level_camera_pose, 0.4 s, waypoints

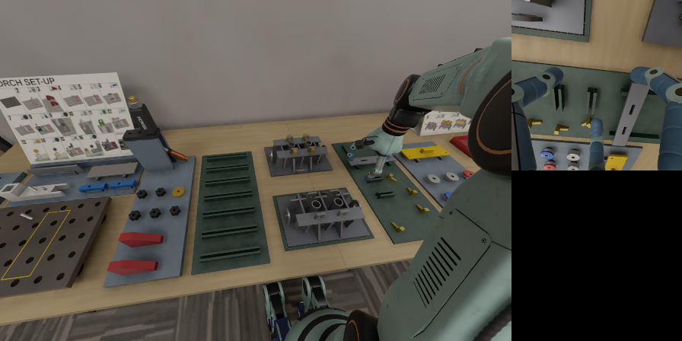R 383 441 392, 0 100 -1, 27 1 96, 87, tips 0 -51 146, 45 26 147, -44 26 146. Base. Camera 536, 0 77 64, 100 0 0
R596610348500600499527501596087t500500500i500500500m500500500 B500500500

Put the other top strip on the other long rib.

R621621378501600500488500599087m499500500
